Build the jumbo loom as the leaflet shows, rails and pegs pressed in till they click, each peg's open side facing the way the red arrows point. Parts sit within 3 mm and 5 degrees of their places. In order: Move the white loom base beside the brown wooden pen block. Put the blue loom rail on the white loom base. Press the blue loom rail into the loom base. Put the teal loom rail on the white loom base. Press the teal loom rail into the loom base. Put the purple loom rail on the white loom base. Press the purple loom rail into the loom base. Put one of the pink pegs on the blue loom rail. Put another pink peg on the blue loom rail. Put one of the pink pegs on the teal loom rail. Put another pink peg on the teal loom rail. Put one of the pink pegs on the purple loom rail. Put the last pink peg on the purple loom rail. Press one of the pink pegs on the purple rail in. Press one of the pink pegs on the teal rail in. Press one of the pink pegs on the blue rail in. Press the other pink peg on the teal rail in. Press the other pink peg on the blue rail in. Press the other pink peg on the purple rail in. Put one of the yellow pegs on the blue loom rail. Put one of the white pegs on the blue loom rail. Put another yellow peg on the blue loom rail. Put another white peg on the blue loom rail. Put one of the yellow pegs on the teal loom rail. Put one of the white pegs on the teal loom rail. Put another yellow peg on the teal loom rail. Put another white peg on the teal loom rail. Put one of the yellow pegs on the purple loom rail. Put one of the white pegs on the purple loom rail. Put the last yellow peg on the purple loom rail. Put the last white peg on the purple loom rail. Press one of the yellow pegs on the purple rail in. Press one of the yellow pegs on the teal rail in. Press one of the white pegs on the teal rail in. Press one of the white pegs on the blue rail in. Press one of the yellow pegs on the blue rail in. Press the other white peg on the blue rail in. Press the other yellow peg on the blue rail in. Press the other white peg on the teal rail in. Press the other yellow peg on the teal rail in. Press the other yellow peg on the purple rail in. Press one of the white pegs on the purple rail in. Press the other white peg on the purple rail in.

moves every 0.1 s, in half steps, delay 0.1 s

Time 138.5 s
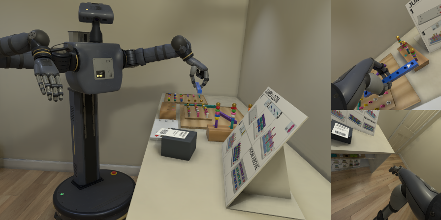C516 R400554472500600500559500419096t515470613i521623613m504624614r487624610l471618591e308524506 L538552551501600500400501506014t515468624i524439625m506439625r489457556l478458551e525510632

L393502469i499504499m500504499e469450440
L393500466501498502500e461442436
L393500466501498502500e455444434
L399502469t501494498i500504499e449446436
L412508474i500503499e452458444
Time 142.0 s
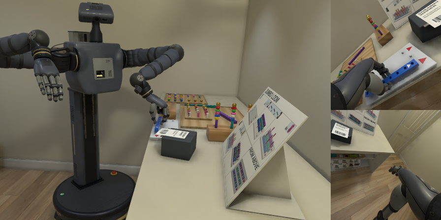C516 R400554472500600500559500419096t515470613i521623613m504624614r487624610l471618591e308524506 L495596538502600500400502505016t515470624i524439626m506439626r490459563l479460557e513517598

Lr500500501
L500500500
hold
L503496500501500502500
L503494500504500505500m500501500
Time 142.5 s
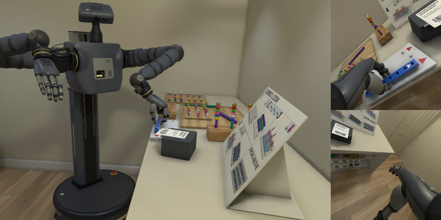C516 R400554472500600500559500419096t515470613i521623613m504624614r487624610l471618591e308524506 L495596538502600501400502505016t515470625i524439626m506439626r490459564l479460558e513517598

L503494500505498506500l500500501
L503496500504498505500
L503500500
L502504499t500498499
hold
